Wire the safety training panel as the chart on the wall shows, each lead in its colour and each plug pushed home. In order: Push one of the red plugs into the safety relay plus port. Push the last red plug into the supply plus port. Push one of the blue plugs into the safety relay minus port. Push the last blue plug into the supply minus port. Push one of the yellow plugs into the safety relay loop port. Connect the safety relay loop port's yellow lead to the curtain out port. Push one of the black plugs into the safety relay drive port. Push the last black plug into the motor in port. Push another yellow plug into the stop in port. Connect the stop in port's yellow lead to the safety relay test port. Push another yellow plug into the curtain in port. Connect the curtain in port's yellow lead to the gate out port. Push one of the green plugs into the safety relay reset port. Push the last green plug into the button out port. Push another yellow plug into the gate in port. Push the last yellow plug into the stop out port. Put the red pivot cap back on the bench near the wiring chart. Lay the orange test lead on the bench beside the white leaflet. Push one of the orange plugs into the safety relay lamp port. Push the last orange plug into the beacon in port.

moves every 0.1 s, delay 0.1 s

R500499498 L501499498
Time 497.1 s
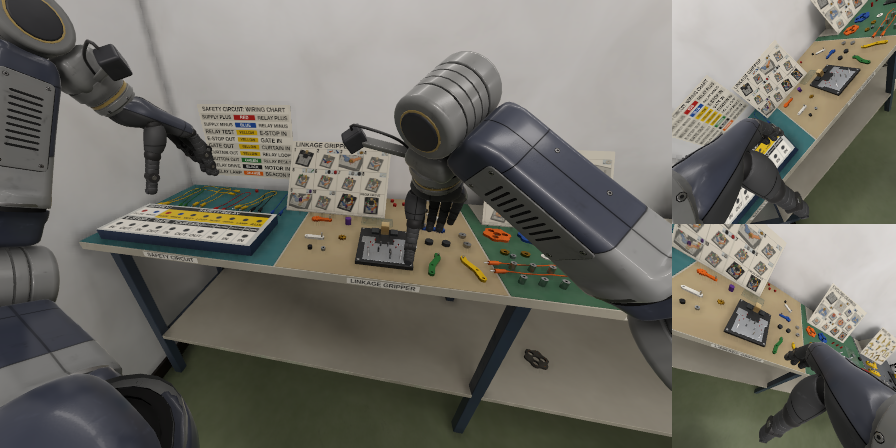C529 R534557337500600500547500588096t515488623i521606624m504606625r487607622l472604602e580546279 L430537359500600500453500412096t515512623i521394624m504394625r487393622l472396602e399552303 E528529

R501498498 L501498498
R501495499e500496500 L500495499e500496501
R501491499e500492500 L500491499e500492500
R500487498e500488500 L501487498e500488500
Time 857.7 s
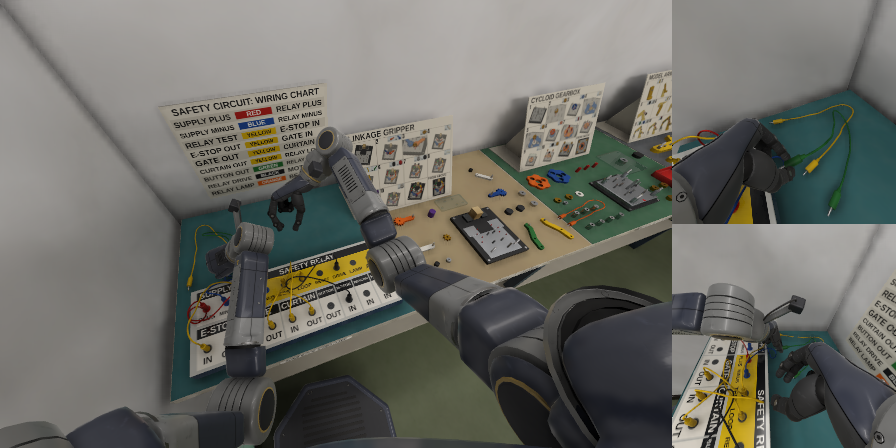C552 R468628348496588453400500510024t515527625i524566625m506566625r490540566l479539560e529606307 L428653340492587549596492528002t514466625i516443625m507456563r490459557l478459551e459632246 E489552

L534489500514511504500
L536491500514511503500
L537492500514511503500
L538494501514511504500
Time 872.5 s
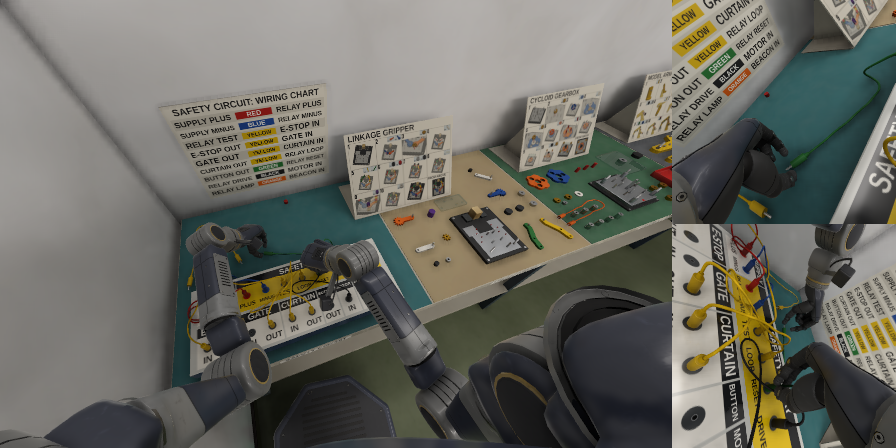C552 R488659335508596527410495543000t515540624i523552624m506555623r490541558l478541552e551635253 L440670357513599498483500401013t515473625i515434625m506456574r490460566l479461560e457628264 E489552

R503516497t501505499i500499500m500498501r500501499
Rr500500501l501500501
hold
Rr500500502l501499502
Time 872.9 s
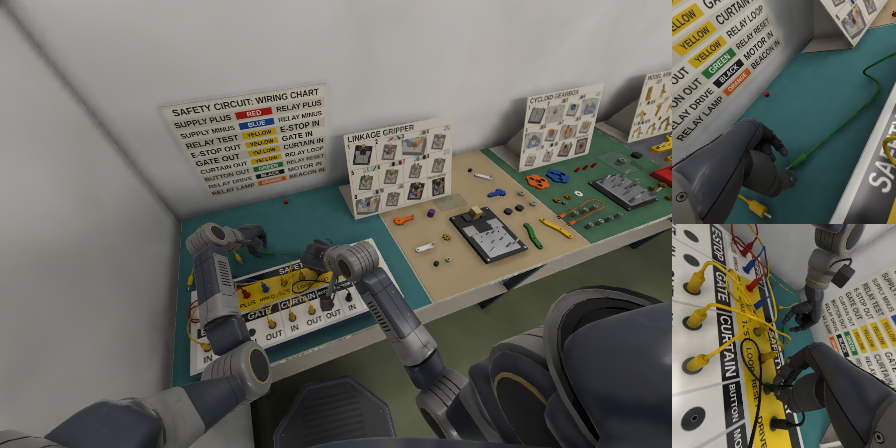C552 R488659335508596527410495543000t515540624i524552624m506555623r490542558l479541552e551635254 L440670357513599498483500401013t515473624i515434625m506456574r490460566l479461560e457628264 E489552

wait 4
L500500501
hold
L500500501
hold
hold
R502507498t501505498r500499501l500500501
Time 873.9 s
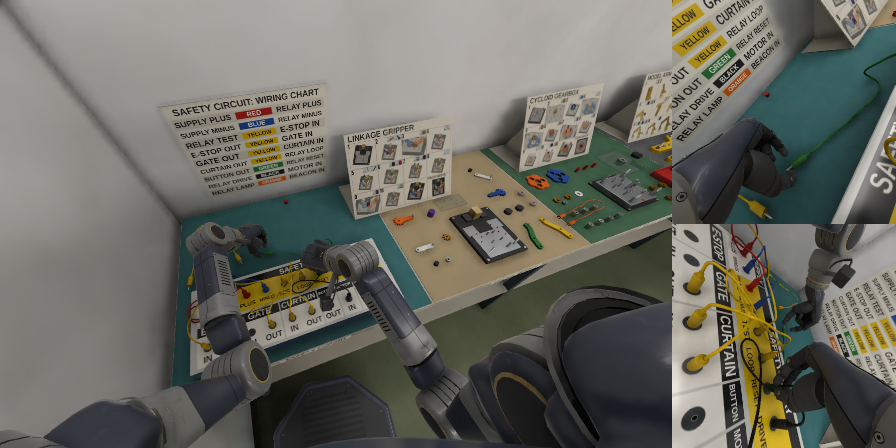C552 R488659335508596527410495543000t515540624i524552624m506555623r490542559l479540553e551635254 L440670358513599498483500401013t515473624i515434625m506456574r490460566l479461560e457628264 E489552

R502500500t501501499i500503500m500502501r500500502l500500502
R501499500t500493500i501509501m500507501r500498503l501498503
R501498500t500488501i500512501m500510501r500498504l501498503
R501494499t499487501i500512501m500509501l500499503
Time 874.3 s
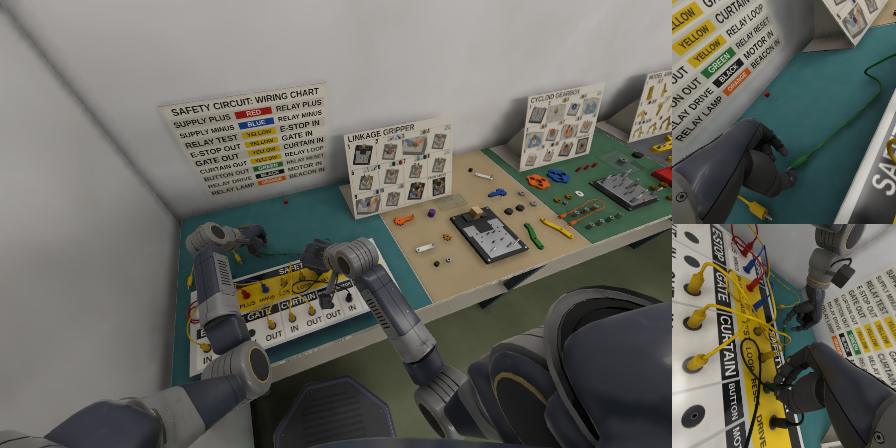C552 R488658334509597524410498543002t516539623i524556625m506558624r490541561l479540555e550635254 L440670357513599498483500401013t515473624i515434625m506456574r490460566l479461560e457627263 E489552

R500488498t500492500i499506500r500500502
R500478498t500497500r500500502
R500472499l500501501
R500481500r500500501
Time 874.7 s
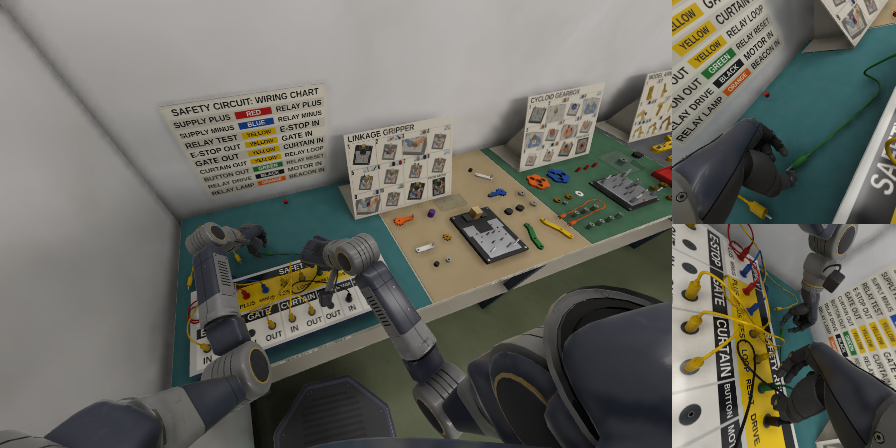C552 R488651334509596525410498543024t515527624i523566625m506566626r490540565l479538558e549635258 L440670357513599498483500401013t515473624i515434625m506456574r490460566l479461560e457628263 E489552

R500494499l500500501
hold
hold
R500497500497505504500 L503503498500493500500
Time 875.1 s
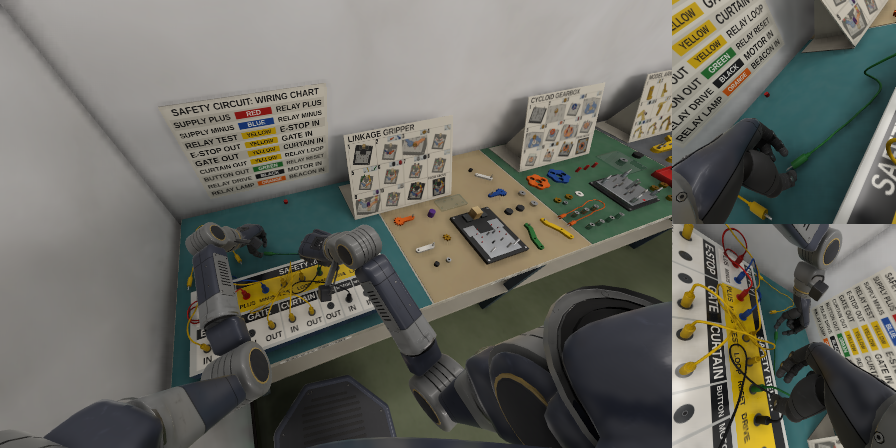C552 R488648334509597524410498543024t515527624i523566625m506566626r490540566l478539559e549635259 L440670357513599498483500401013t515473624i515434625m506456574r490460566l479461560e457628263 E489552

R500493501494511508500 L506506498500488500500
R500492501494512510500 L505507498500491500500
R498492501494512510500 L502508499
R496491501494512510500 L500509499
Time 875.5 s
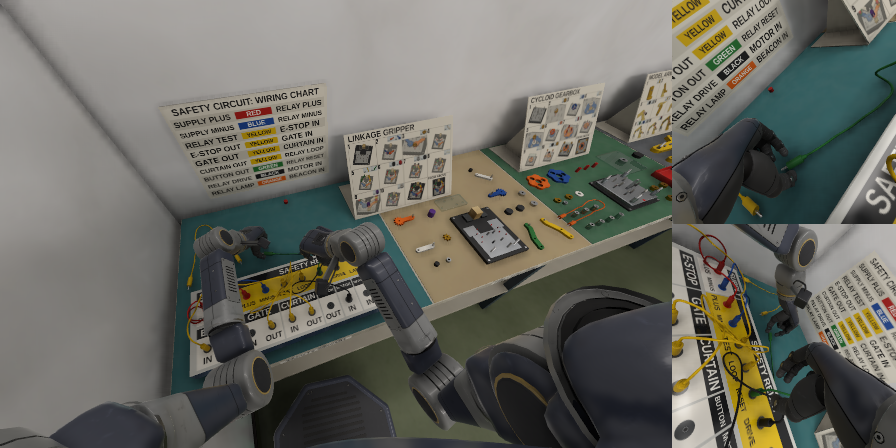C552 R488645334500599516418491556024t515527624i523566625m506566626r490540566l478539559e549635259 L441673357513599499495500400013t515473624i515434625m506456574r490460566l479461560e458629259 E489552

R495491502494512510500 L500508499t500495500i500504500
R494491502493512510500 L500505499t500494500i500505500
R493490503493512510500 Li500505500
R491489504494512510500 Lt500493499i500505500
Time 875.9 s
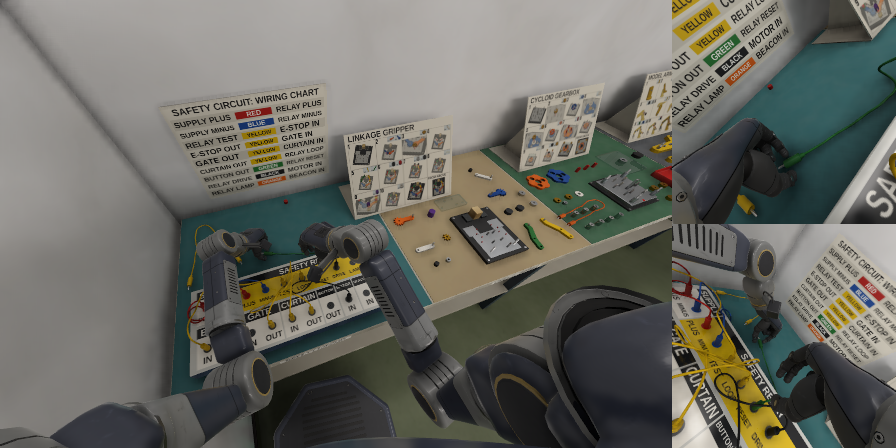C552 R484641336487599507432486572024t515527624i523566625m506566626r490540566l478539559e548635261 L441674357513599500495500400010t515472625i515438625m506456574r490460566l479461560e458629260 E489552

R490489505494512510500 Lt500492499i500505500
R490489504494512509500 Li500505500
R490489503494512509500 Lt500493499i501506500
R491489503494512510500 Lt500493499
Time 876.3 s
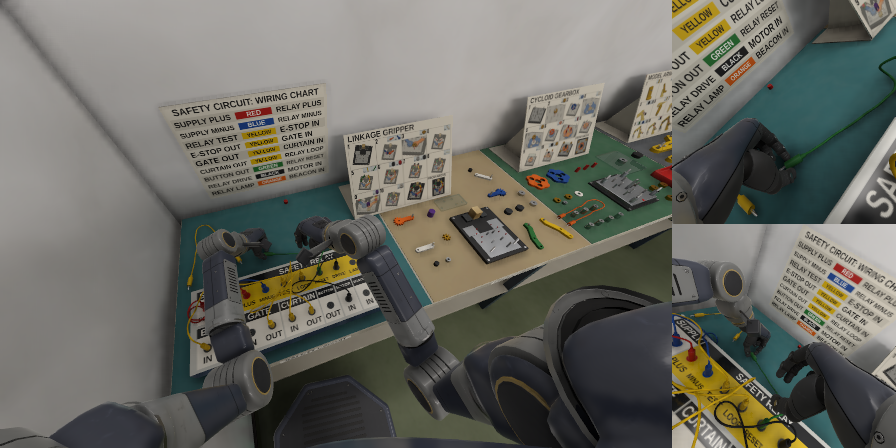C552 R480636337473596501448485584024t515527624i523566625m506566626r490540566l478539559e546634264 L441674357513599499495500400004t515469625i516443626m506456574r490460566l479461560e458629260 E489552

R491490504493512510500 Lt501495499i501504499
R491491503493512510500 Lt501490497i501507497m500500498r500500498l500499498
R492492503494512510500 Lt501489496i501509496m500500497r500500497l501500497
R494493502494512510500 Lt501487497i501509497m500500497l501500497
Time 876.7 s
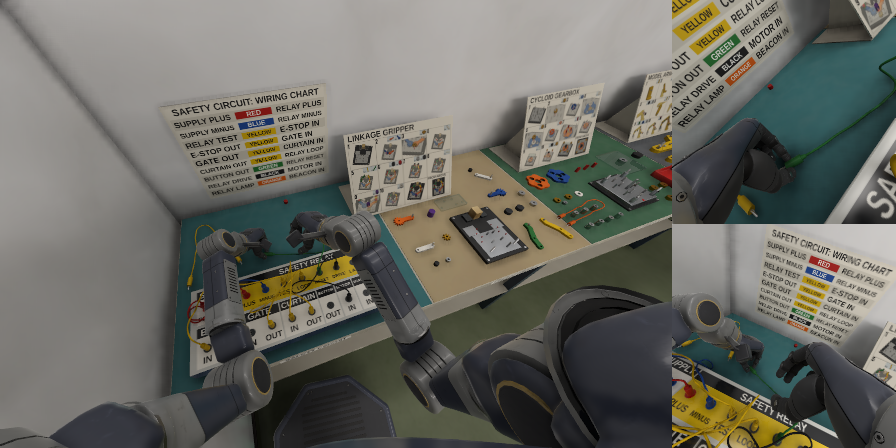C552 R476632338460592498465487593024t515527624i523566625m506566626r490540566l478539559e545634265 L441674357513599499495500400003t515468625i516444626m506456574r490460566l479461560e458629260 E489552

R495494501494512510500 L501504499m500500497r500500497l501500497
R496496501494512510500 L501496499t501488497m500500497r500500497
R497498501494512509500 L501487498500500497500m500500497r500500497l500500498
R499499500493512509500 L503474497501500492500m500500497r500500497l500500498
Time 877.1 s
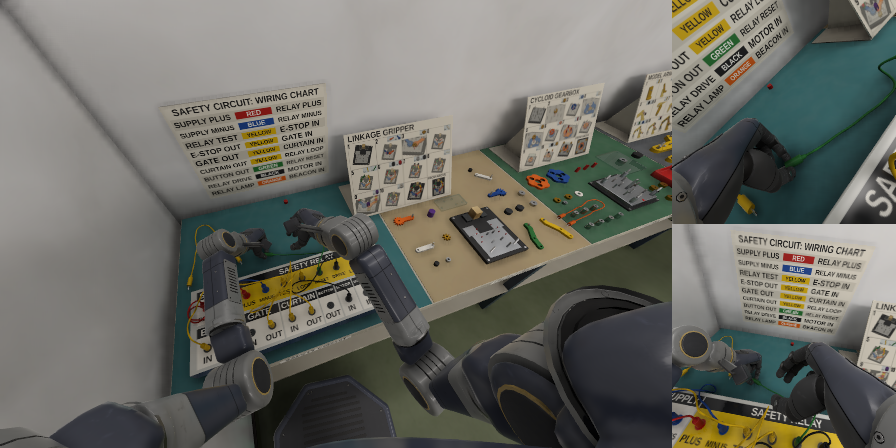C552 R472629339444583498487493599024t515527624i523566625m506566626r490540566l478539559e545634263 L441673357514599499495500400002t515467625i516444626m506456569r490460561l480461555e458629260 E489552

R500499498494511509500 L505465495500500487500
R500500497497507506500 L508464493500499484500i502510496m500500497r500499497l500499498
R501500498 L511466491500499483500
L515471489499499482500m500500497l500499498
